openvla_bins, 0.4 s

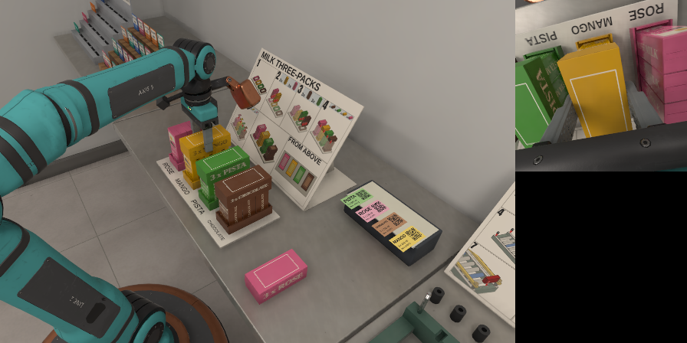R -145 -81 969, 0 77 64, -56 -53 63, 55. Base. Camera 694, 0 -77 -64

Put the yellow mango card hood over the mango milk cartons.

128 134 133 128 128 128 122 128 128 128
